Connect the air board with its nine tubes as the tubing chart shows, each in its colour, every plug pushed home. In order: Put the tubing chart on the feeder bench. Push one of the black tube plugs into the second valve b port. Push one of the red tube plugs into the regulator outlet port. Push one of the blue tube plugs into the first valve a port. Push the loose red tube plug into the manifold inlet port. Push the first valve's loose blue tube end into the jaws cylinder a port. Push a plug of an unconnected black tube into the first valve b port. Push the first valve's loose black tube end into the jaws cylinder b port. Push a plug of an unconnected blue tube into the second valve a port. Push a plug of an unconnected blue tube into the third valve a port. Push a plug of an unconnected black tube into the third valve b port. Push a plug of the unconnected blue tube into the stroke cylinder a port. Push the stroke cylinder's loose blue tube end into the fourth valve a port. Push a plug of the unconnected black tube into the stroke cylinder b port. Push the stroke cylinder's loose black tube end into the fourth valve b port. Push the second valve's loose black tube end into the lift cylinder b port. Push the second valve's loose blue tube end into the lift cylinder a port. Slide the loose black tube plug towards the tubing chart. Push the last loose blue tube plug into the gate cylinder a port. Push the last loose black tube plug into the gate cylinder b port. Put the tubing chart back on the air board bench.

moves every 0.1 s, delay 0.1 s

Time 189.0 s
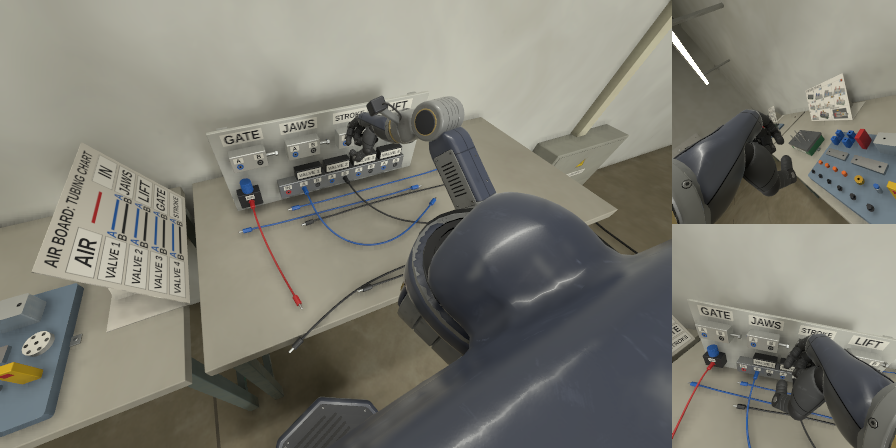C550 R511591384447585505476480595010t517529606i518564608m506544574r490540566l479539559e581602307 L350574242444582514580557481009t518470606i518436608m507457575r490460566l478461560e406611185 E458550

R514478492502482499500
R514478492503482499500
R514478492503481499500
R514478491502481499500e505479511
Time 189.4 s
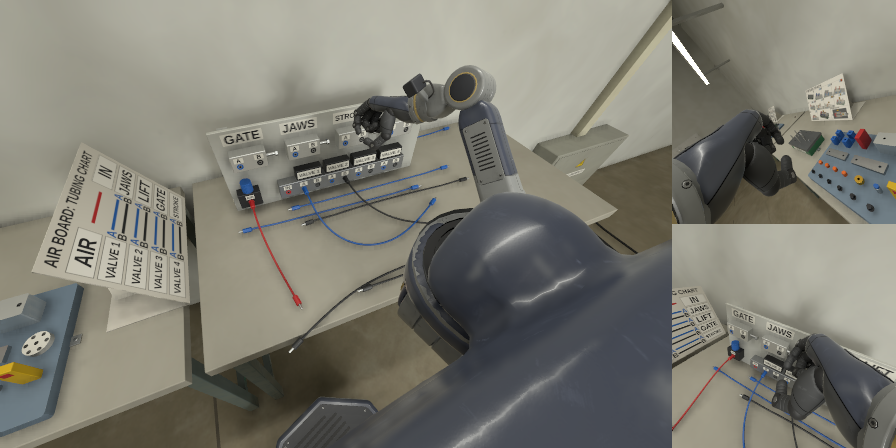C550 R516583381449586495453477585010t517529606i518564608m506544574r490540566l479539559e584595310 L350574242444582514580557481009t518470606i518436608m507457575r490460566l478461560e406611185 E458550

R514479491502481499500e505479511
R514478491503481499500
R513477492503481499500
R512477492502482499500
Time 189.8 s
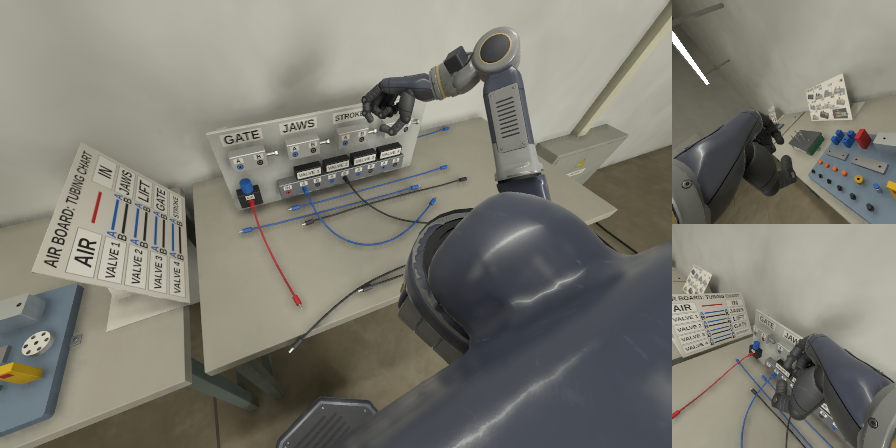C550 R524572377454587483427475564010t517529606i518564608m506544574r490540566l479539559e586586315 L350574242444582514580558481009t518470606i518436608m507457575r490460566l478461560e406611185 E458550

R512478491502482499500
R513478491502482499500
R512479491502482499500e500471510
R510482492502485499500e504470505
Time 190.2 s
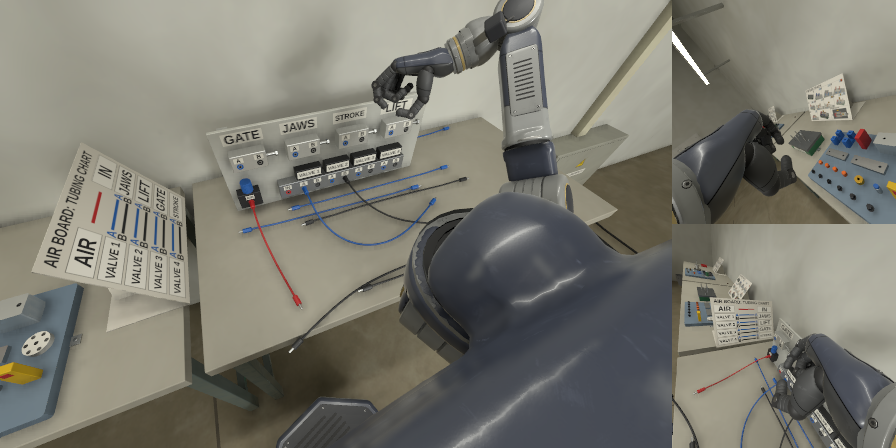C550 R529562373462589474412474540010t517529606i518564608m506544574r490540566l479539559e585576322 L350574242444582514580557481009t518470606i518436608m507457575r490460566l478461560e406611184 E458550

R508487493502489499500e504476502
R504493496
hold
hold
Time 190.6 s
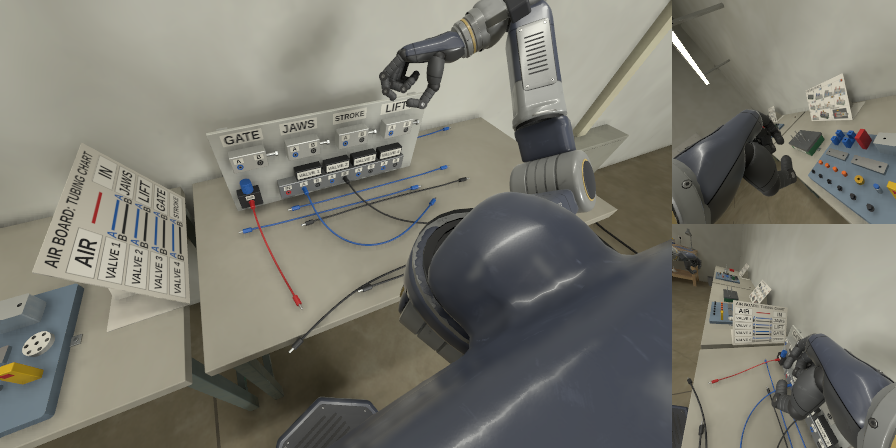C550 R532558372466590471407474527010t517529606i518564608m506544574r490540566l479539559e586567323 L350575242444582514580558481009t518470606i518436608m507457575r490460566l478461560e406612185 E458550

hold
hold
R500499497
hold
hold
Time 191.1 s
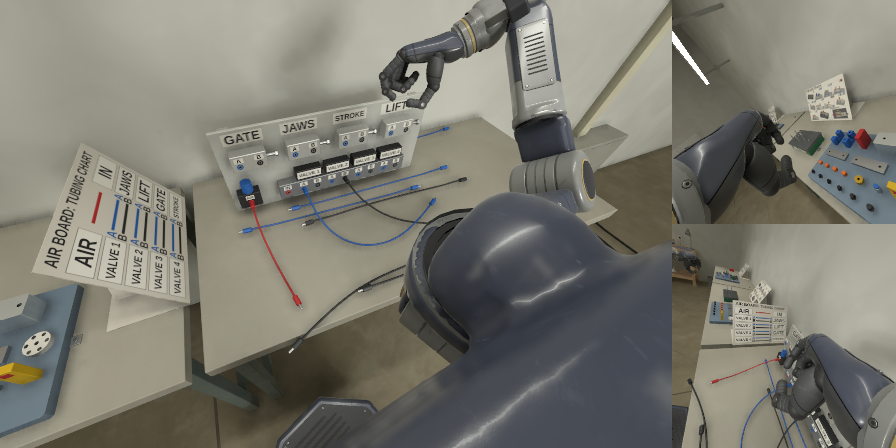C550 R532558371466590471407474528010t517529606i518564608m506544574r490540566l479539559e586567323 L350575242444582514580557481009t518470606i518436608m507457575r490460566l478461560e406612184 E458550

hold
E507500
E527500
E558500
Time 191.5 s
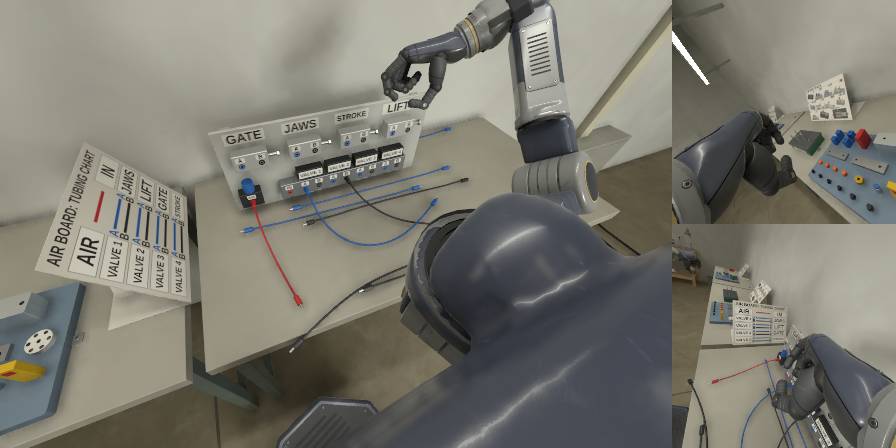C550 R533558371466590471408474528010t517529606i518564608m506544574r490540566l479539559e587567323 L350575243444582514579557480009t518470606i518436608m507457575r490460566l478461560e406612185 E458550

E591500
E618500
E636500
E642500
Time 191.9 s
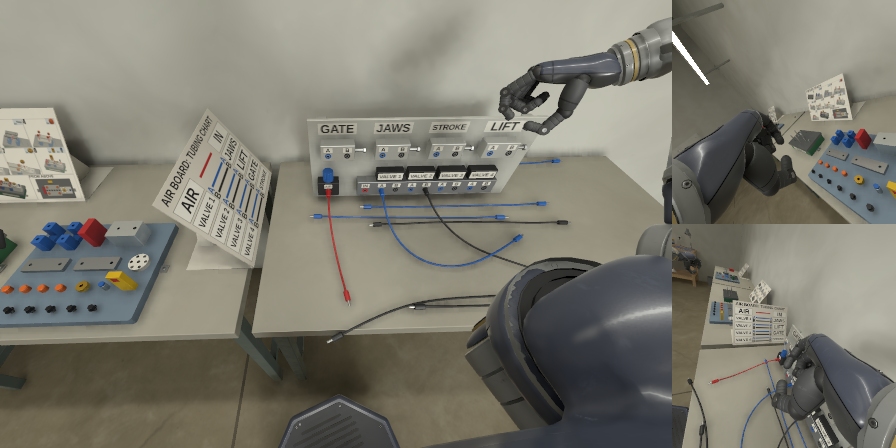C550 R579558352458590484422474557010t517529606i518564608m506544574r490540566l479539559e614567289 L364575293452582532568557455009t518470606i518436608m507457575r490460566l478461560e397612220 E478550

R499500499 E637500
E619500
E592500
E557500
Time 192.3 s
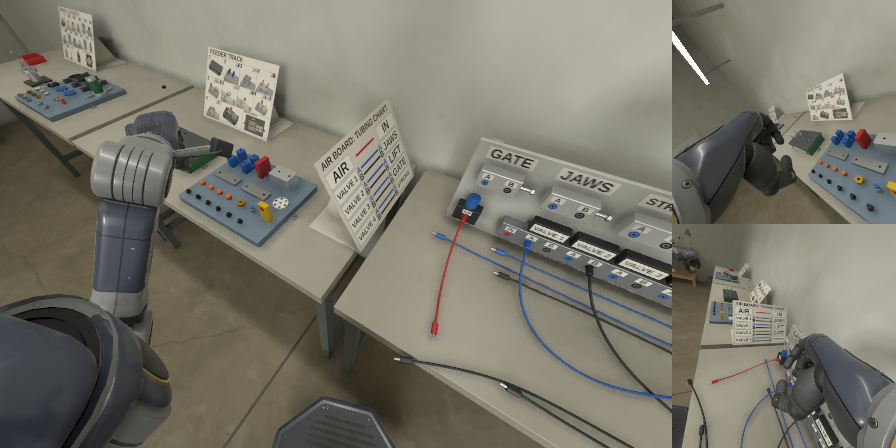C550 R639558279457590513474474593010t517529606i518564608m506544574r490540566l479539559e628567207 L433575363482582555526557423009t518470606i518436608m507457575r490460566l478461560e414612286 E516550

hold
hold
hold
hold
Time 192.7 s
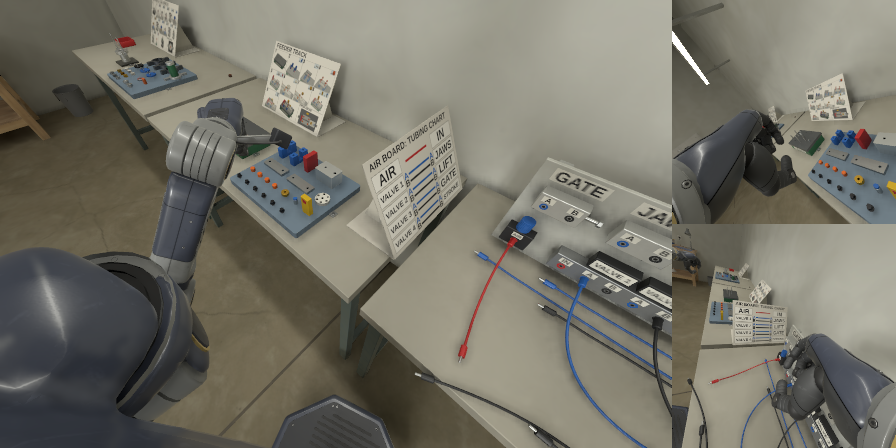C550 R645558259460590519487474596010t517529606i518564608m506544574r490540566l479539559e624567190 L453575372490582557515557420009t518470606i518436608m507457575r490460566l478461560e423612297 E524550

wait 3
B500496496
B500489487
B499479475
B498470464
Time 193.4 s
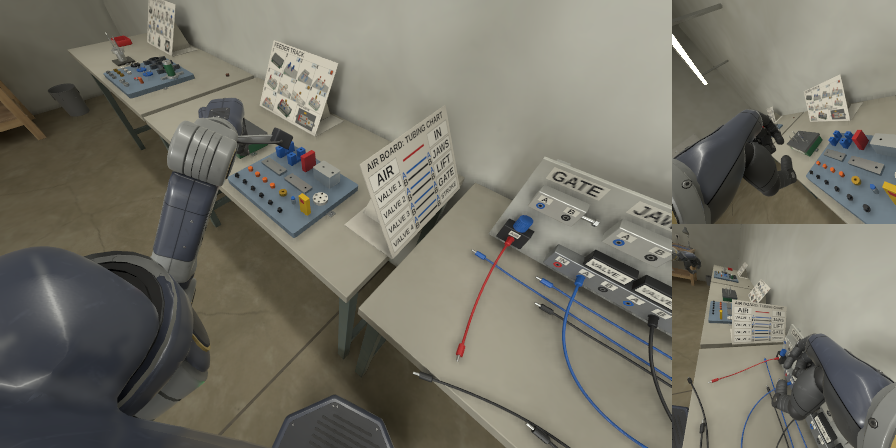C550 R646558259460590519487474596010t517529606i518564608m506544574r490540566l479539559e625567189 L453575372490582556515557419009t518470606i518436608m507457575r490460566l478461560e425612297 E524550

B498462455
B497455447
B496449440
R499499498 B496445435
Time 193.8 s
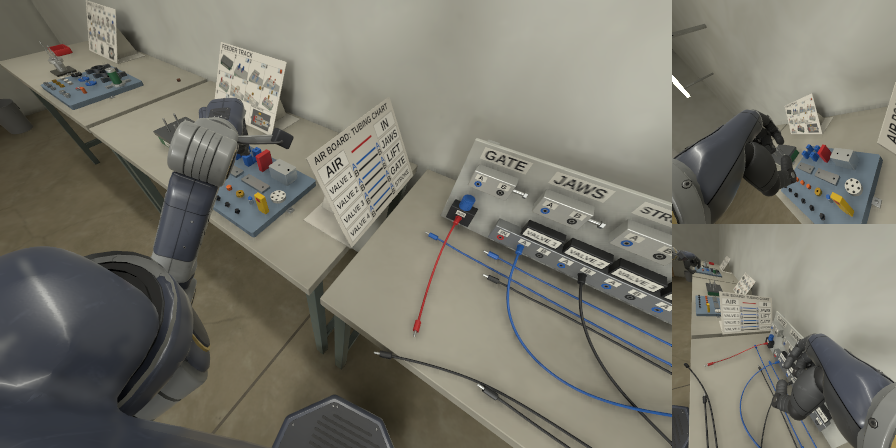C550 R646558258460590519487474596010t517529606i518564608m506544574r490540566l479539559e624567189 L454575372490582557515557419009t518470606i518436608m507457575r490460566l478461560e424611297 E524550

B496442431
B495440428
B494440428
B495441430
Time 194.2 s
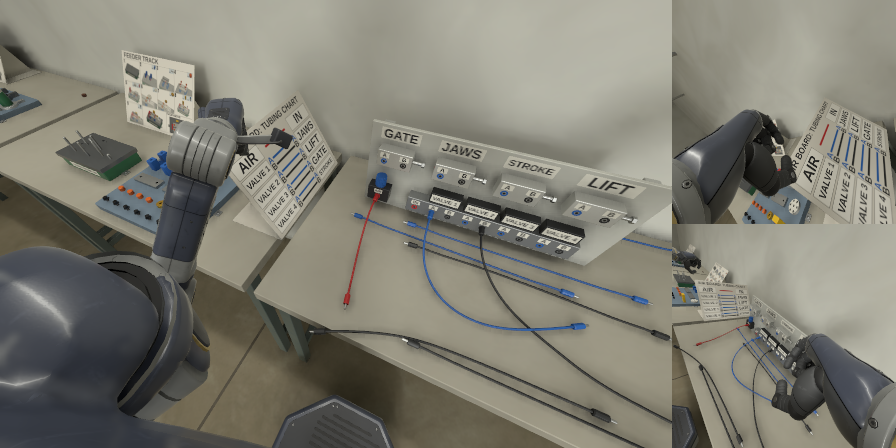C550 R645558258460590519487474596010t517529606i518564608m506544574r490540566l479539559e624567189 L453575372490582556515557419009t518470606i518436608m507457575r490460566l478461560e423612297 E524550

B496443433
B496448437
B496454444
B497460453
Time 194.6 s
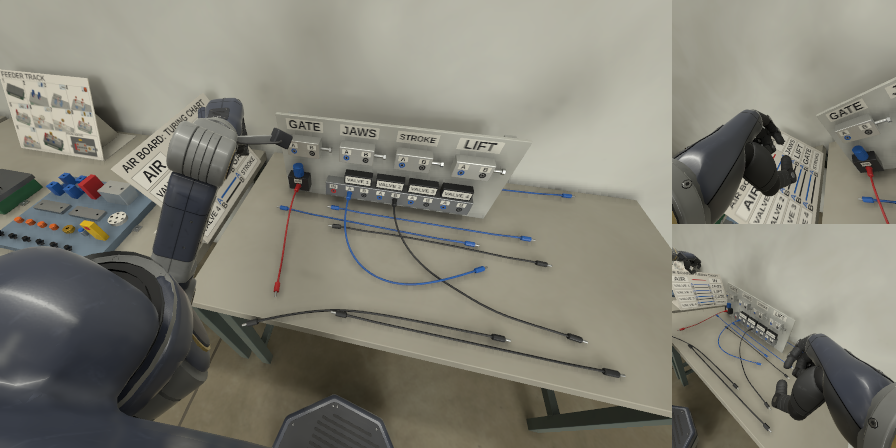C550 R645559259459589519488474596010t517529606i518564608m506544574r490540566l479539559e622567189 L453574372489582557515558420009t518470606i518436608m507457575r490460566l478461560e422612298 E524550

B498467462
B499476471
B500485482
B500494493
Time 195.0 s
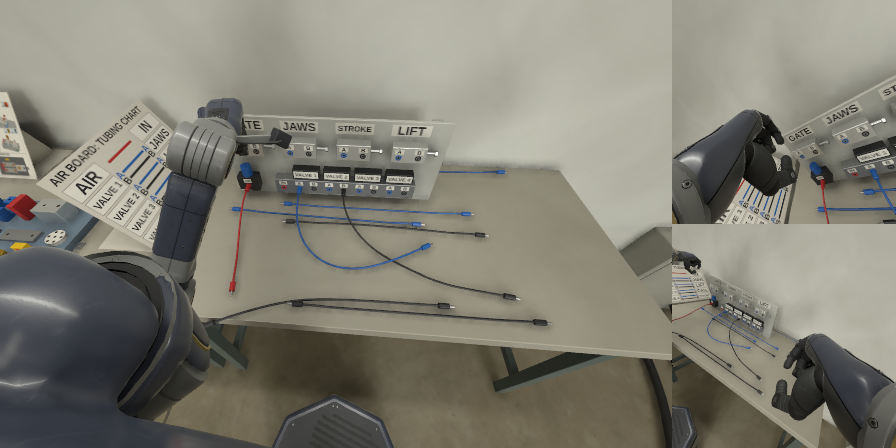C550 R645558259459589519488474596010t517529606i518564608m506544574r490540566l479539559e622567190 L452574372489582557515558420009t518470606i518436608m507457575r490460566l478461560e422612298 E524550

hold
hold
hold
hold
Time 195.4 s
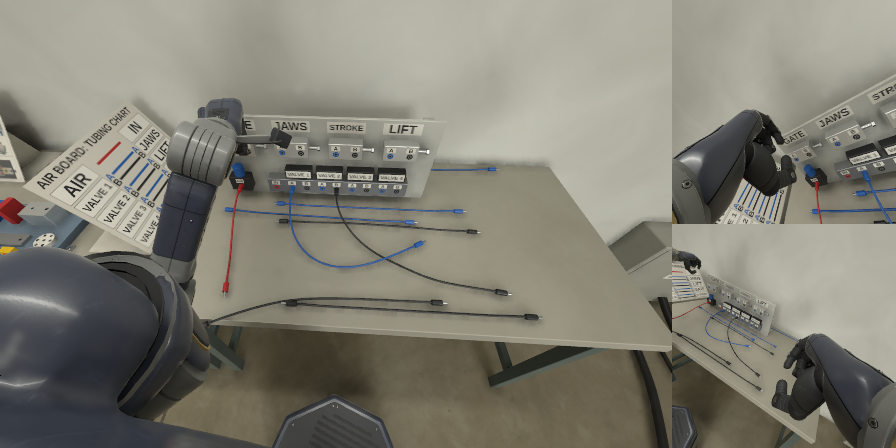C550 R645558259460590519487474596010t517529606i518564608m506544574r490540566l479539559e624567189 L453575372490582556515557419009t518470606i518436608m507457575r490460566l478461560e424612297 E524550

hold
hold
hold
hold
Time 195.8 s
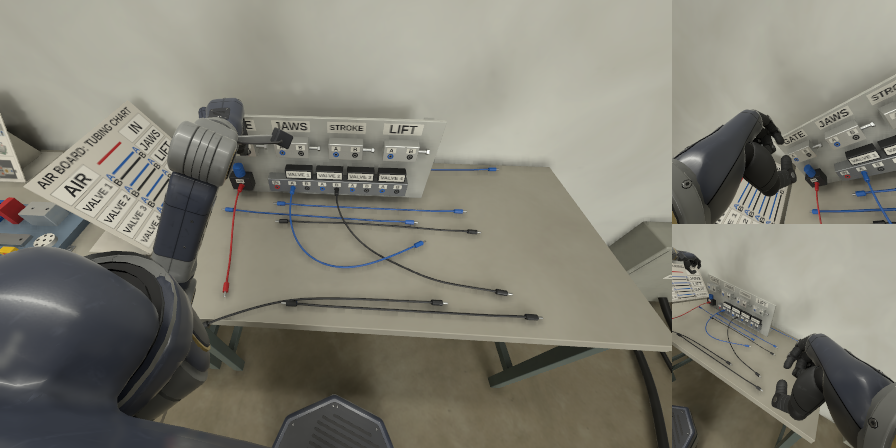C550 R645558259460590519487474596010t517529606i518564608m506544574r490540566l479539559e623567190 L453575372490582557515558420009t518470606i518436608m507457575r490460566l478461560e423612298 E524550

L495507497498504500500
L494514493496509500500
L491519489494513500500
L489522487493515501500
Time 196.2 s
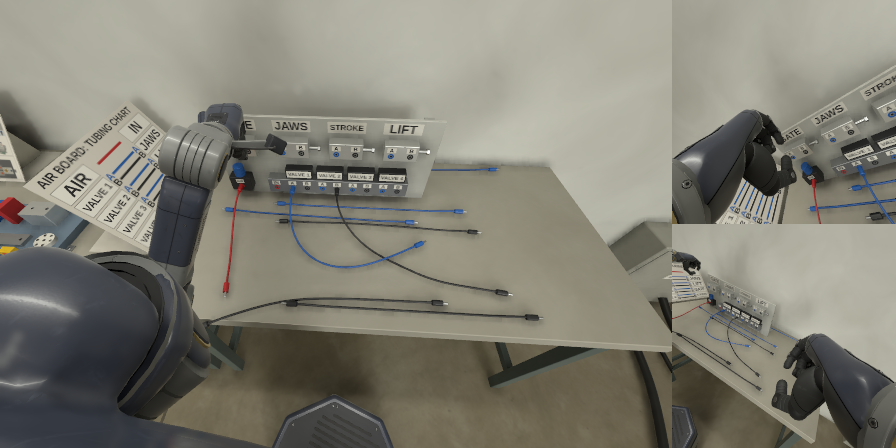C550 R645558259460590519487474596010t517529606i518564608m506544574r490540566l479539559e624567189 L452578371493584554509555417009t518470606i518436608m507457575r490460566l478461560e423614293 E524550

L489524486493516501500
L489526487492516500500
L489526488492516500500
L489525488492517501500
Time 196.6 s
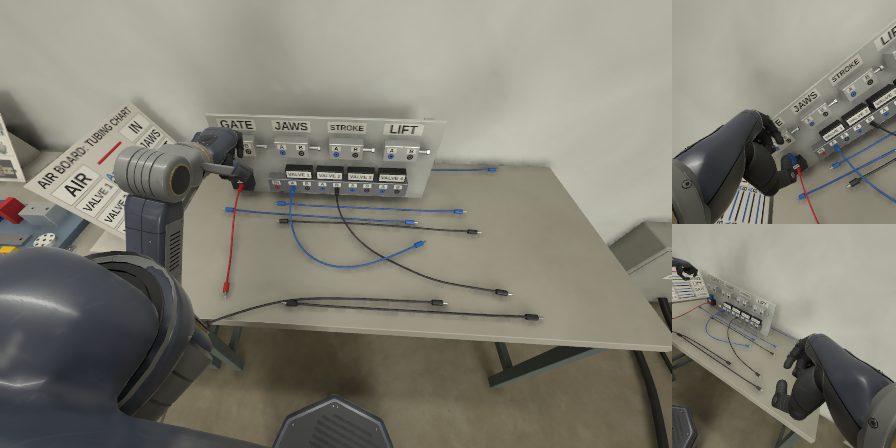C550 R645558259460590519487474596010t517529606i518564608m506544574r490540566l479539559e624567190 L449587366503589546490546412009t518470606i518436608m507457575r490460566l478461560e423620281 E524550

L489525488492517501500e497502484
L489525488492516500500e497501487
L489526487492516500500e497501490
L489526488492517501500
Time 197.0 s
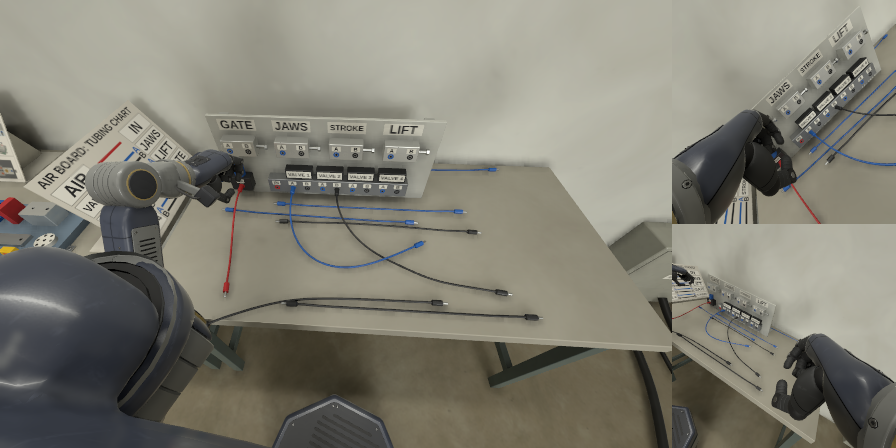C550 R645558259460590519487474596010t517529606i518564608m506544574r490540566l479539559e624567190 L444601359513594532465534413009t518470606i518436608m507457575r490460566l478461560e423622273 E524550

L489526489492517501500
L489526489492516501500
L489525489492516501500
L489524489492516501500
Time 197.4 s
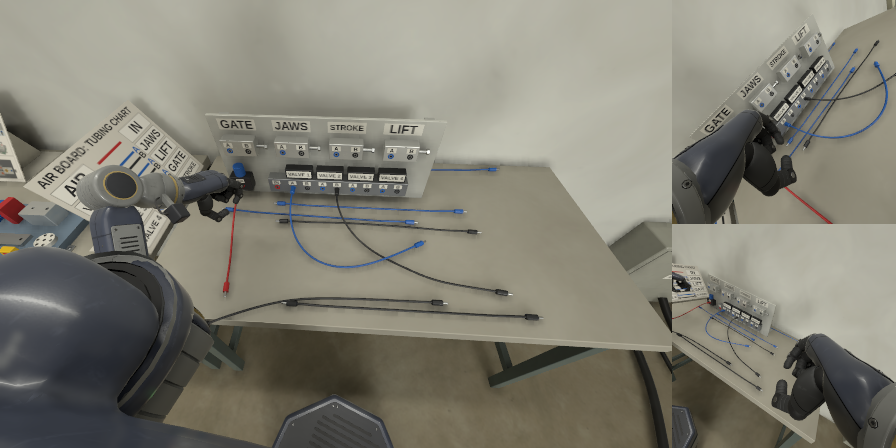C550 R645558259460590519487474596010t517529606i518564608m506544574r490540566l479539559e624567190 L440613354518597516443524421009t518470606i518436608m507457575r490460566l478461560e421621271 E524550

L490525488492516501500
L491525487492516501500
L491526488492516501500
L490526489492517501500
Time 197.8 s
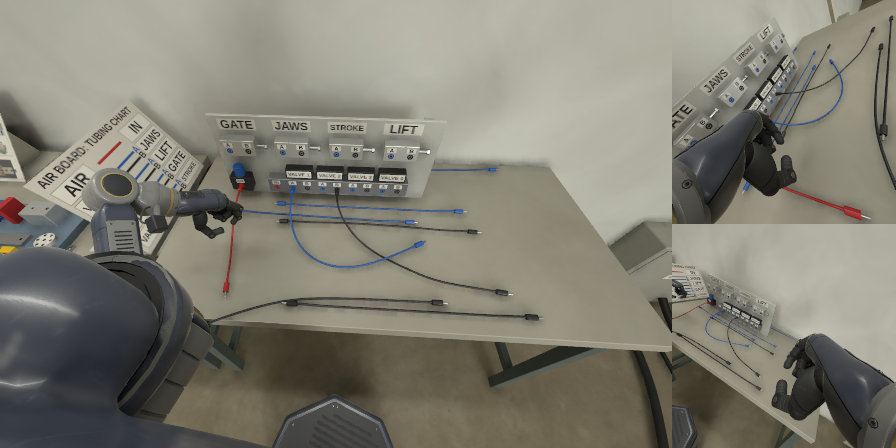C550 R645558259460590519487474596010t517529606i518564608m506544574r490540566l479539559e624567190 L436624348518598499424514436009t518470606i518436608m507457575r490460566l478461560e418619272 E524550

L490525489492516501500e490492505
L491526488492516501500e490492505
L490527487492516501500
L491526488493516500500
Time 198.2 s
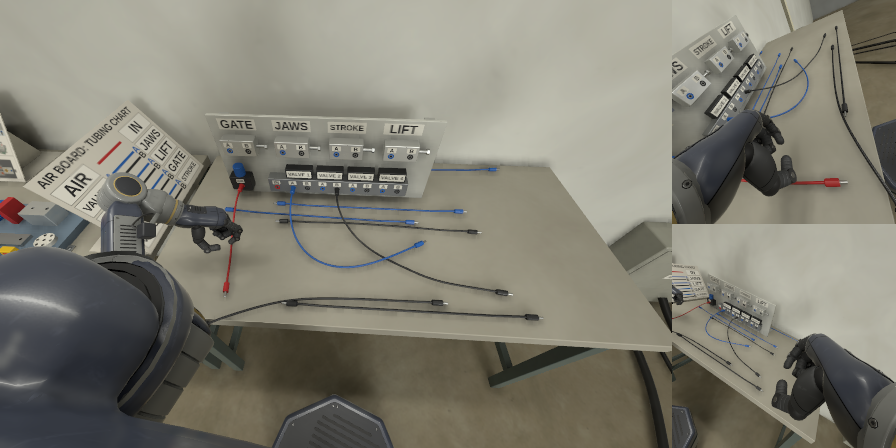C550 R645558259460590519487474596010t517529606i518564608m506544574r490540566l479539559e624567190 L433634343516598485412507453009t518470606i518436608m507457575r490460566l478461560e414616274 E524550

L492526489493516501500
L492525489493516501500
L493520491494513501500e492490508
L495515493496509501500e490489505
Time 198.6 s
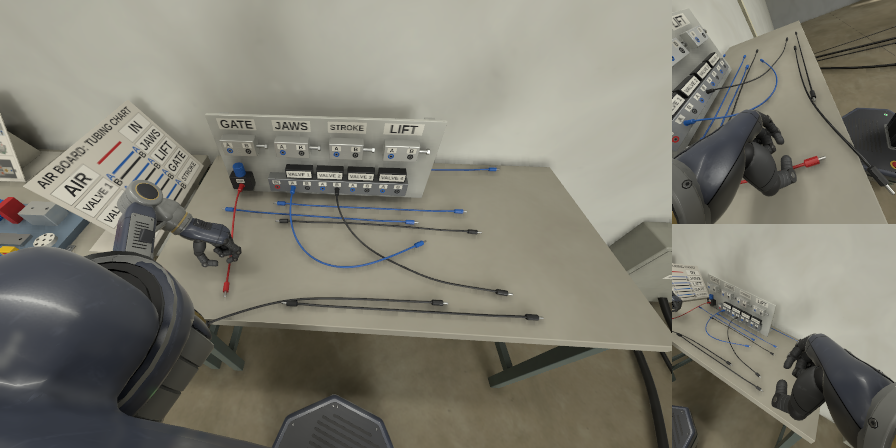C550 R645558259460590519487474596010t517529606i518564608m506544574r490540566l479539559e624567190 L428648337508595469402502480009t518470606i518436608m507457575r490460566l478461560e412613278 E524550

L496508495498505501500e493493502
hold
hold
hold
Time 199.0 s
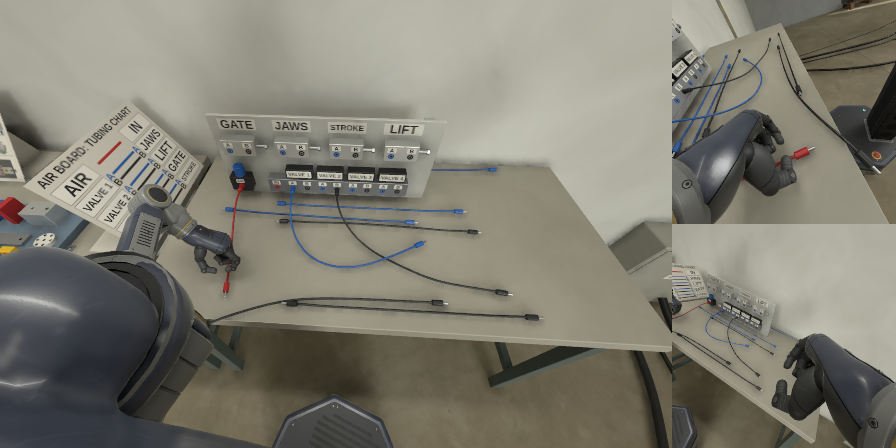C550 R645558259460590519487474596010t517529606i518564608m506544574r490540566l479539559e624567190 L427652335504593464401500489009t518470606i518436608m507457575r490460566l478461560e409610279 E524550

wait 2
L500500499
hold
L500500500
L500500500
hold
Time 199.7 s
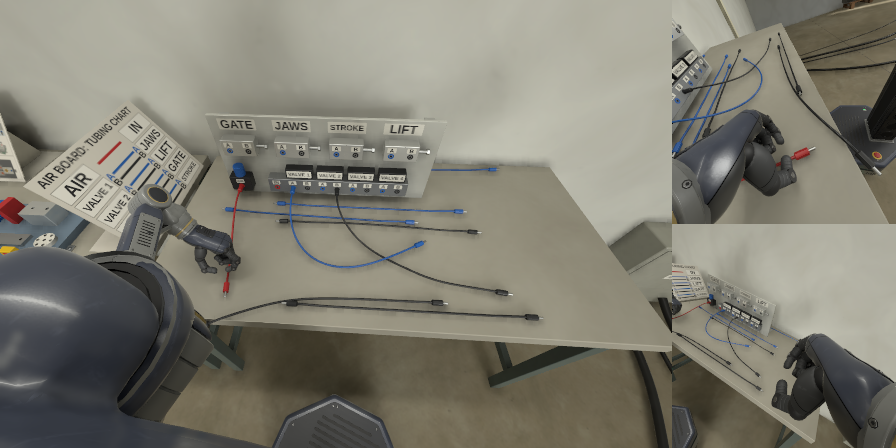C550 R645558259460590519487474596010t517529606i518564608m506544574r490540566l479539559e624567190 L427652335504593465401500488009t518470606i518436608m507457575r490460566l478461560e409610279 E524550

hold
L501511493500498499500t500502500i500498500
L502521488500496499500
L501522489500497500500
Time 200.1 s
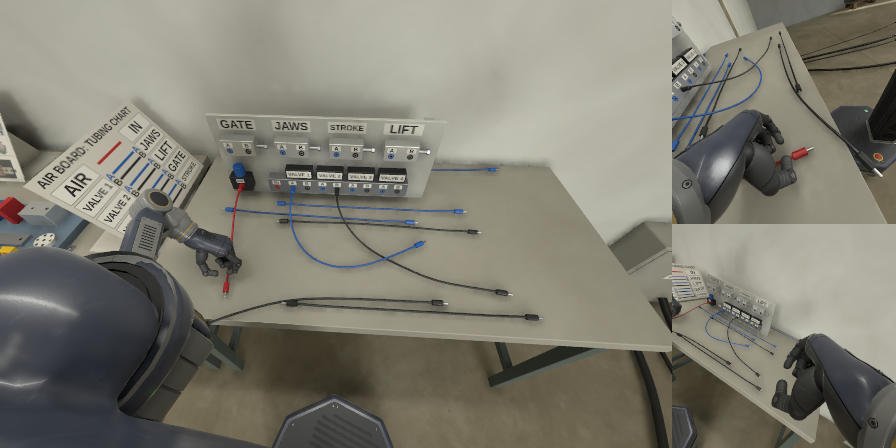C550 R645558259460590519487474596010t517529606i518564608m506544574r490540566l479539559e624567190 L427656333506593464401501486010t518471606i518435608m507457575r490460566l478461560e410611278 E524550

L500518492
L500514494
L500511496
L500506497
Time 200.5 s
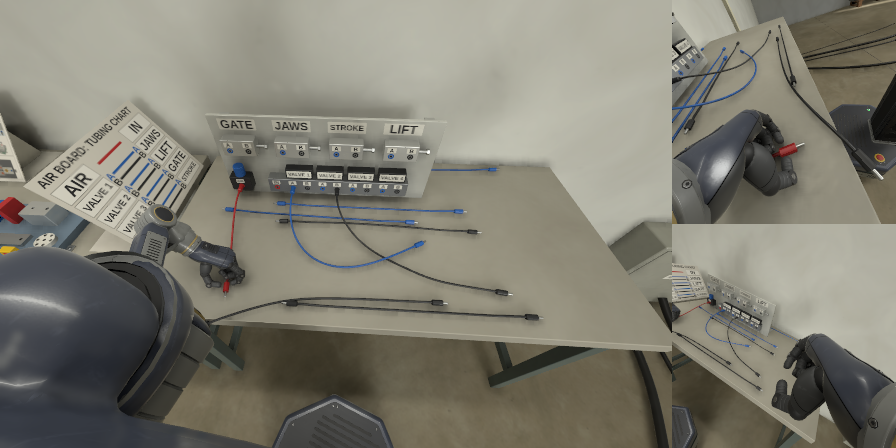C550 R645558259460590519487474596010t517529606i518564608m506544574r490540566l479539559e624567190 L428663330506593465401500484012t518472606i518434608m507457575r490460566l478461560e413615274 E524550

hold
hold
L499501499t500496500i500504500
Lt500495500i501505500
L500501499
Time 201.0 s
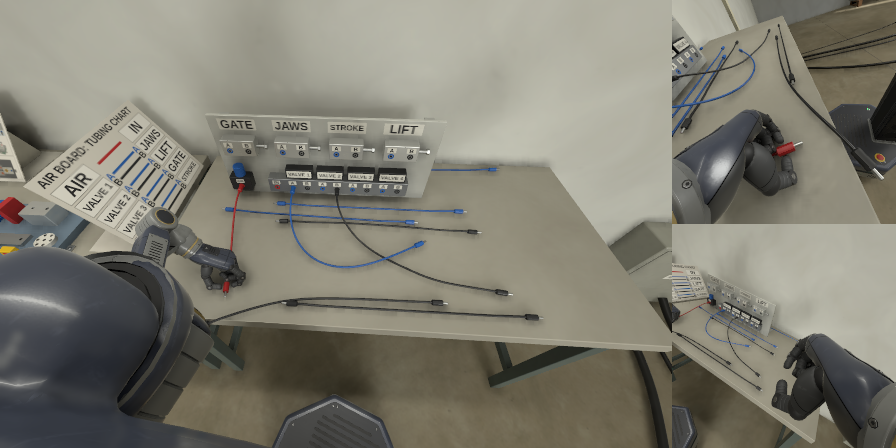C550 R645558259460590519487474596010t517529606i518564608m506544574r490540566l479539559e624567190 L428664330506593465401500484011t518472606i518434608m507457575r490460566l478461560e413615273 E524550

Li501505500
Li500505500
Lt499499500i500505500
Lt500499498i500503498m500500499
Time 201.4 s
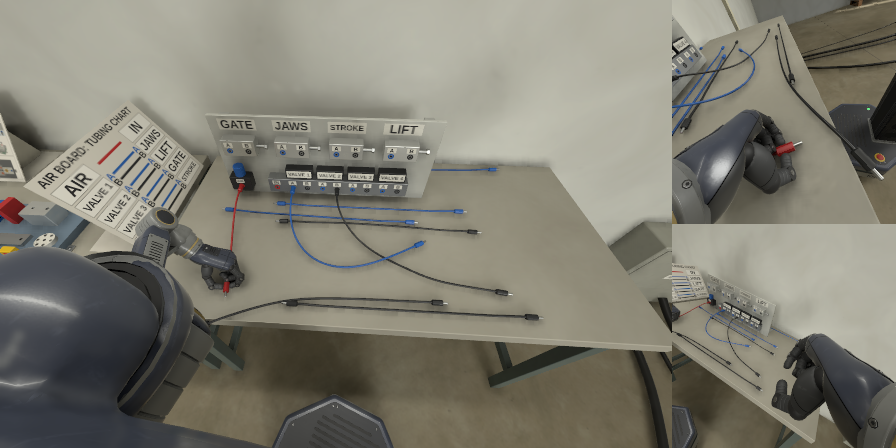C550 R645558259460590519487474596010t517529606i518564608m506544574r490540566l479539559e624567190 L428664330506593465401500484004t518467606i519440608m507457575r490460566l478461560e413615273 E524550

Lt501490494i502510493m500500497r500499498l501500498
Lt502481489i504517488r500500497
L498498499499499500500t502485493i503514492m500500497l501500497
L499489500496499499500t501489496i502511495m500500497r500500497l501500497
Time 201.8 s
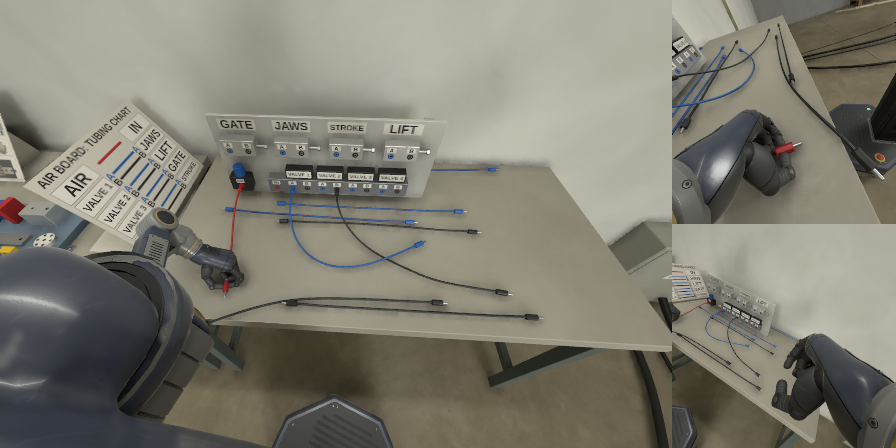C550 R645558259460590519487474596010t517529606i518564608m506544574r490540566l479539559e624567190 L428665329506593465401500484001t518466604i519442606m507457572r490460564l479461558e414615273 E524550

L500479501493498498500t501492497i502508497m500500497r500500497
L501473505492493498500i502509496m500500497r500500497l500500498
L502469509492488498500m500500497r500500497l500500498e493492507
L502468512493484499500
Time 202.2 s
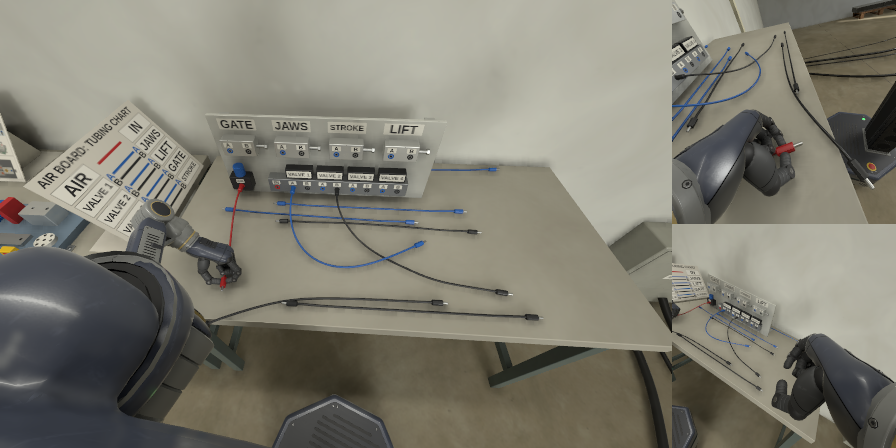C550 R645558259460590519487474596010t517529606i518564608m506544574r490540566l479539559e624567190 L428657330510590457402501479001t518466605i519442608m507457569r490460561l479461555e412613276 E524550

L501469513494483499500m500500497r500499497l500499498
L502471513495483498500
L503474513495483499500m500500497l500499498
L504480513495482499500
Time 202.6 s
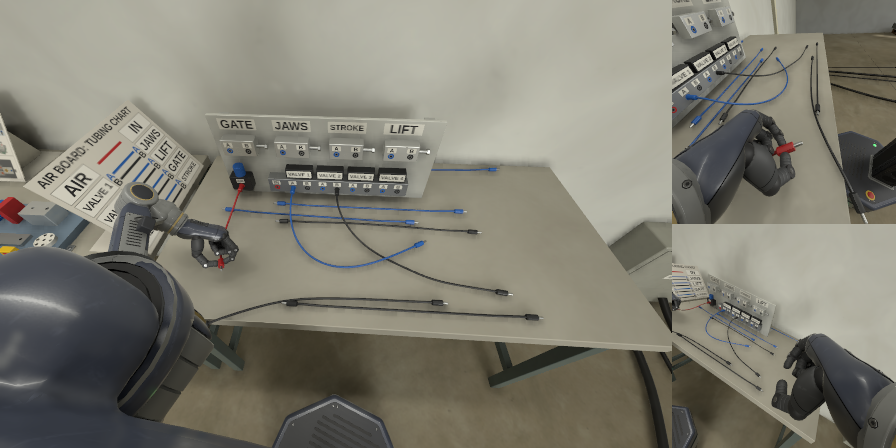C550 R645558259460590519487474596010t517529606i518564608m506544574r490540566l479539559e624567190 L430643336523585452411499455001t518466605i520442608m507457566r491459558l479460553e410611278 E524550

L504486514496482499500m500499498r499499499l500499498
L504492513498482500500
L504497513499482501500
L504499512499482501500m500499499r500499499e504506492
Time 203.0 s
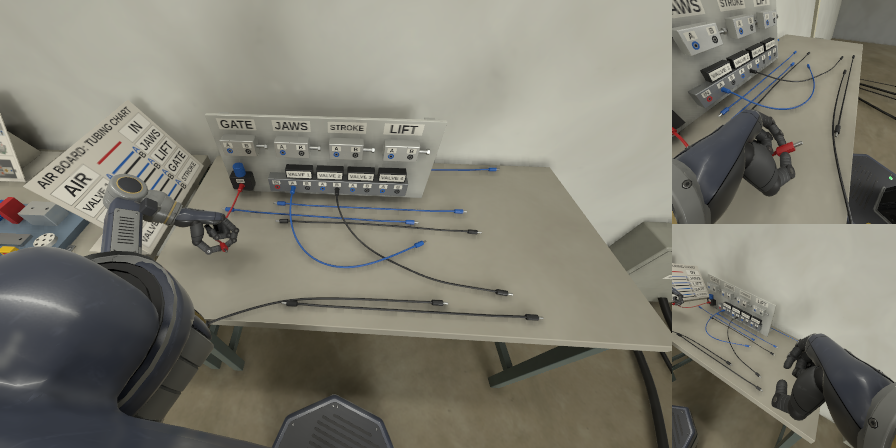C550 R645558259460590519487474596010t517529606i518564608m506544574r490540566l479539559e624567190 L432636343537582456427496432002t518466605i520442608m507456563r490459557l478459551e411612278 E524550

L504500512498482501500
L504500512498482500500
L504500513499482500500
L504500513499482501500
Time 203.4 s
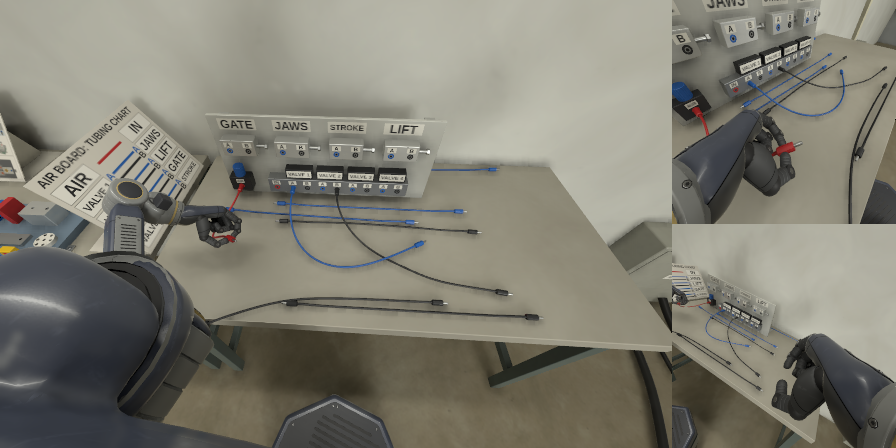C550 R645558259460590519487474596010t517529606i518564608m506544574r490540566l479539559e624567190 L435636348546581464445493417002t518466605i520442608m507455562r490458556l478459551e414615275 E524550

L504499513499482501500
L504499512499482501500
L504500512499482501500
L503500512499482501500
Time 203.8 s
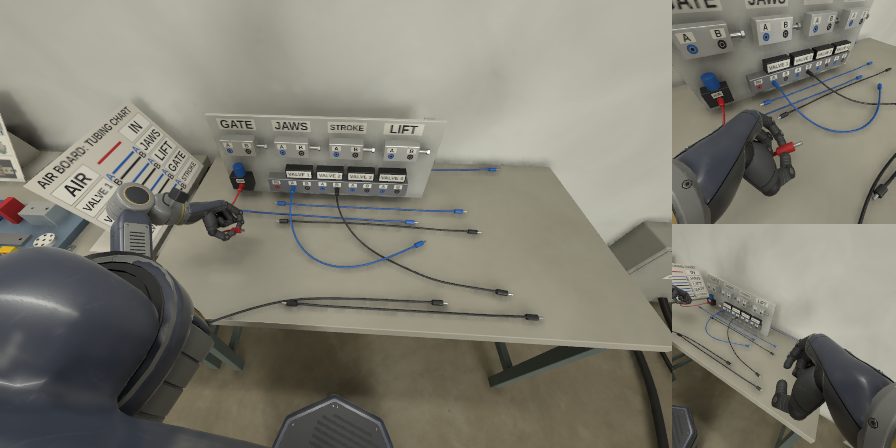C550 R645558259460590519487474596010t517529606i518564608m506544574r490540566l479539559e624567190 L437635355554581478474491404002t518466605i520442608m507455562r490458556l478459551e419619272 E524550

L504499512499482501500
L505500512499482501500e508505496
L505500512499483501500
L504500512499482501500
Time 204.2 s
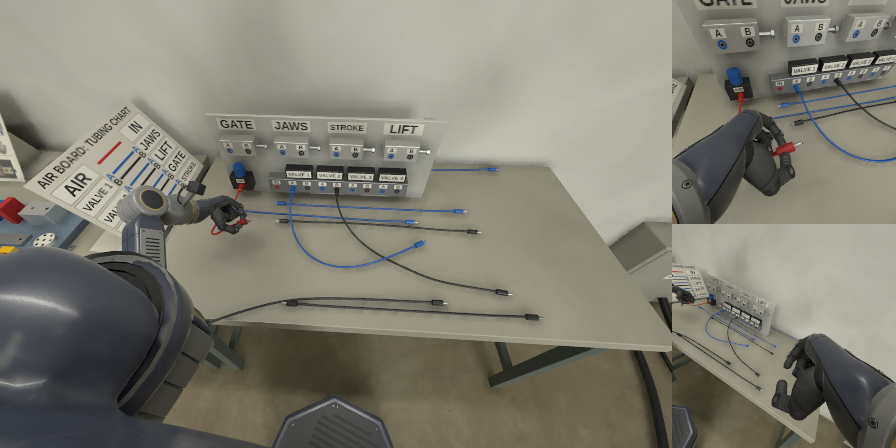C550 R645558259460590519487474596010t517529606i518564608m506544574r490540566l479539559e624567190 L439635362557582492502489401002t518466605i520442608m507455562r490458556l478459551e423622270 E524550

L505500512498482501500
L505500512498482501500
L505499513499482501500
L505499513499482501500
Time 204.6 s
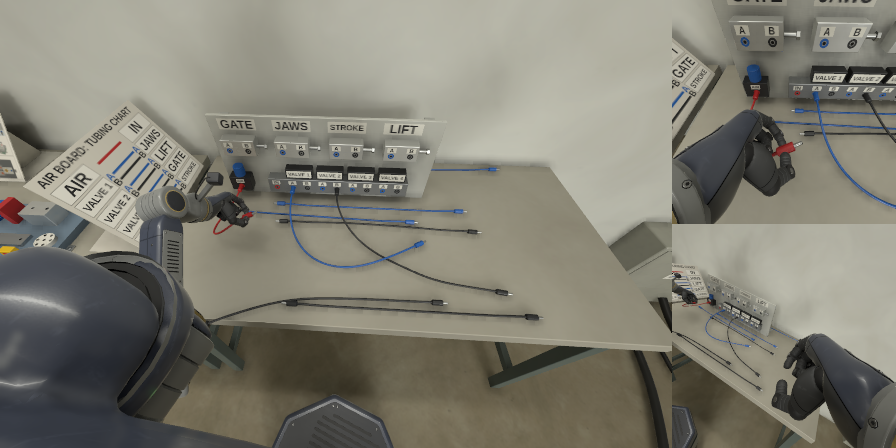C550 R645558259460590519487474596010t517529606i518564608m506544574r490540566l479539559e624567190 L442636368556583505530486405002t518466605i520442608m507455562r490458556l478459551e427624270 E524550

L505500513499482501500
L505501513499482501500
L505500512499482501500
L505500512498482501500
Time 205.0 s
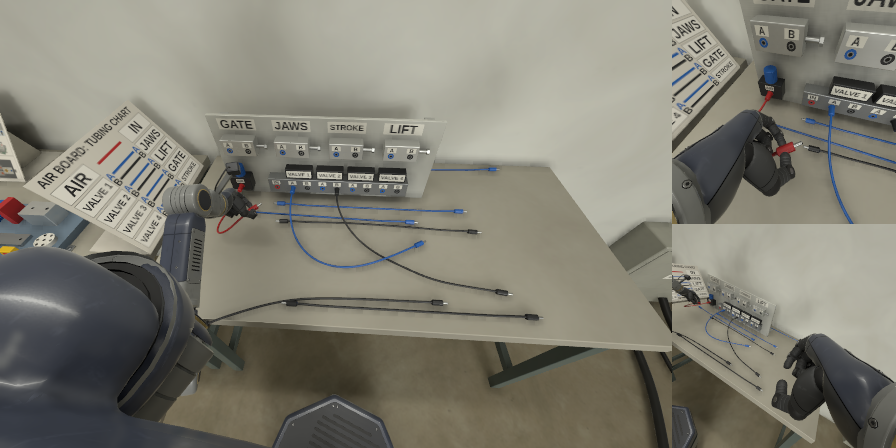C550 R645558259460590519487474596010t517529606i518564608m506544574r490540566l479539559e624567190 L444636375551584519555485418002t518466605i520442608m507455562r490458556l478459551e431625273 E524550

L505500513498482501500e499496515
L505500513499482501500e498494517
L505500513499482501500
L506500513499482500500
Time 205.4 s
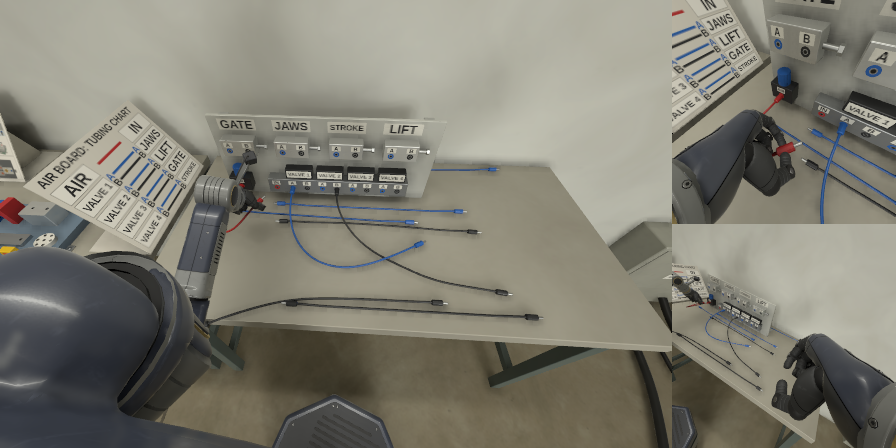C550 R645558259460590519487474596010t517529606i518564608m506544574r490540566l479539559e624567190 L446636381543585530576485436002t518466605i520442608m507455562r490458556l478459551e431624279 E524550

L506501514499482500500
L506506513498482501500
L506511512499482500500
L505519511500482499500
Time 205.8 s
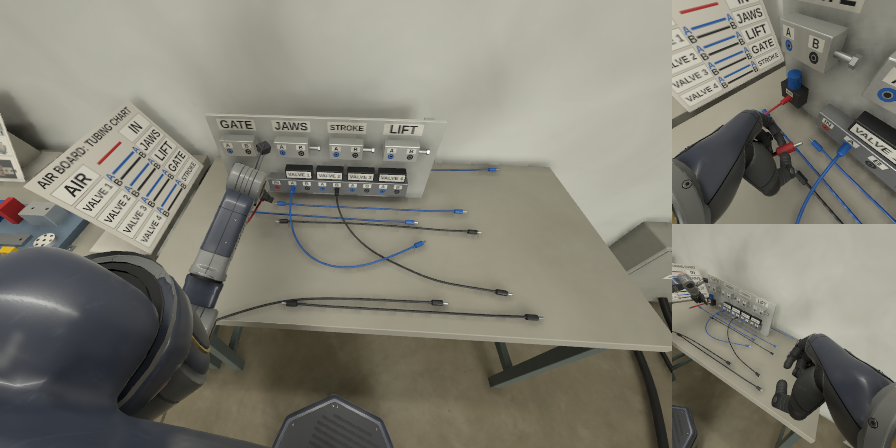C550 R645558259460590519487474596010t517529606i518564608m506544574r490540566l479539559e624567190 L449637388532586539590484460002t518466605i520442608m507455562r490458556l478459551e433621289 E524550

L504525511500482499500
L504527513500483499500e509493519
L504524516500485499500t502491496i501511494r500499500
L503514519500491500500
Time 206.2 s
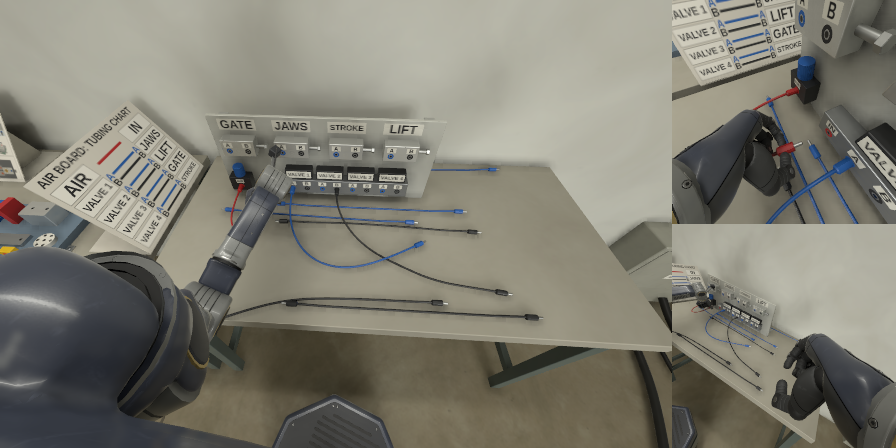C550 R645558259460590519487474596010t517529606i518564608m506544574r490540566l479539559e623567189 L451648394522586546598483486002t518466605i520442608m507455562r490458556l478459551e437619296 E524550

L501505520500497500500t502488494i502513492
L499500512t501486493i503514491
L499499503t502484491i504516489
Lt501484492i503515490
